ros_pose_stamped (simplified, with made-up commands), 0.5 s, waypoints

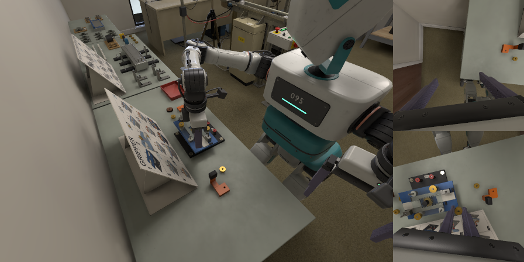R 471 -122 119, 1 0 -100, 39 92 1, 23. L 346 293 207, 0 0 -100, 23 -97 0, 128. Base. Camera 684 266 651, -32 -60 -73, -85 52 -5
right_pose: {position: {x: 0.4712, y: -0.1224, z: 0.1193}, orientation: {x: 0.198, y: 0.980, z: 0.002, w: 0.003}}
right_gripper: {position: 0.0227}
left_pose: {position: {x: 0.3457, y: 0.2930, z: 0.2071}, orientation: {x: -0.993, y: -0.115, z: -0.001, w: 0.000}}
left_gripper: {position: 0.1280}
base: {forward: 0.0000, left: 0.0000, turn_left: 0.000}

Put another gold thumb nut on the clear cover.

right_pose: {position: {x: 0.4696, y: -0.1829, z: 0.1240}, orientation: {x: -0.242, y: 0.970, z: -0.001, w: 0.000}}
right_gripper: {position: 0.0000}
left_pose: {position: {x: 0.3459, y: 0.2930, z: 0.2071}, orientation: {x: -0.993, y: -0.115, z: -0.001, w: 0.000}}
base: {forward: -0.0001, left: 0.0000, turn_left: 0.000}
